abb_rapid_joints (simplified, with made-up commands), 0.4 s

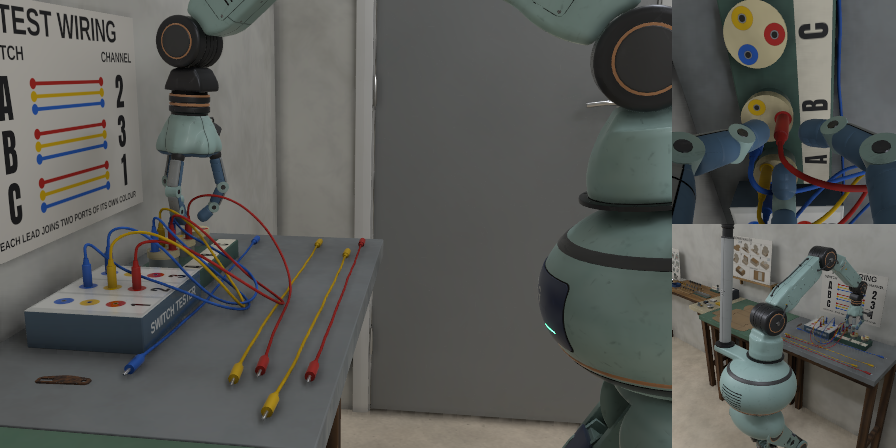R joints 10 43 78 2 49 -156, 585 -106 97, 5 0 -100, -81 58 -4, 27, tips 0 -20 146, 18 10 146, -21 12 146. Torso joints 278. Base. Camera 224 885 308, 13 -97 -22, -99 -14 0
MoveAbsJ [10.2,42.7,78.3,2.4,48.5,-156.2], v10, fine, tool0;
g_MoveTo 27.4;
Set_thumb [0.0,-20.1,146.4];
Set_index [17.6,10.2,146.2];
Set_middle [-21.3,12.4,146.2];
Set_torso [277.8];
Set_base [0.0,0.0,0.0];

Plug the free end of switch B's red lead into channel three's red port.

MoveAbsJ [9.5,37.4,78.9,1.9,53.0,-151.4], v150, fine, tool0;
g_MoveTo 25.0;
Set_thumb [0.0,-20.0,146.4];
Set_index [17.4,10.1,146.3];
Set_middle [-18.2,10.4,146.5];
Set_base [0.1,0.0,0.0];
